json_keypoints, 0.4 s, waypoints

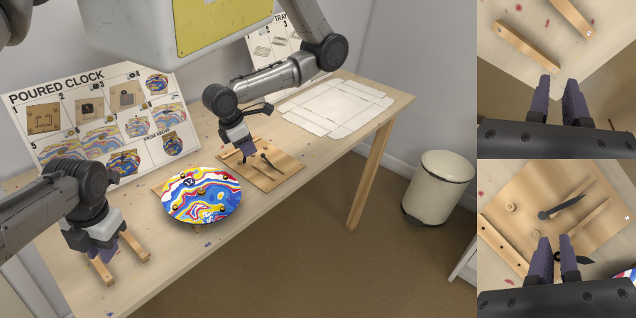R -12 -192 60, -36 -28 -89, -71 70 7, 12. L 19 271 95, 0 0 -100, -96 -29 0, 20. Base. Camera -399 448 624, 43 -65 -63, -83 -56 1
{"right": {"points": [30.2, -158.3, 166.8, -1.0, -202.8, 58.6, -23.9, -180.5, 60.8]}, "left": {"points": [18.7, 271.3, 215.4, -0.2, 265.3, 95.4, 37.8, 277.0, 95.4]}, "base": [0.0, 0.0, 0.000]}

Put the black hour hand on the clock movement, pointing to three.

{"right": {"points": [34.2, -164.0, 201.0, 33.9, -199.5, 85.5, 6.1, -193.2, 87.2]}, "left": {"points": [18.7, 271.3, 215.2, -0.3, 265.4, 95.2, 37.7, 277.1, 95.2]}, "base": [0.0, 0.1, 0.000]}
